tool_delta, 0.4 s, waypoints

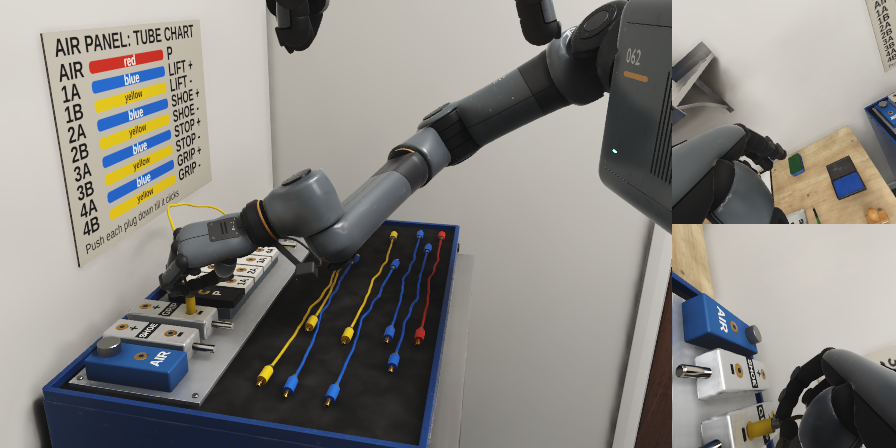R -212 386 768, -48 82 33, -84 -32 -44, 0, tips 15 39 106, 24 51 108, 6 45 63, -14 42 56. L 41 11 320, 0 100 0, 100 0 -1, 96, tips 17 13 122, 29 -106 123, 6 -107 125, -18 -107 121. Base. Camera 453, 0 35 94, 100 0 0

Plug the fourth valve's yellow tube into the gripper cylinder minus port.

R504499493500501500504t502491502i501512501m500498509r500496509 L501501500 B500500500
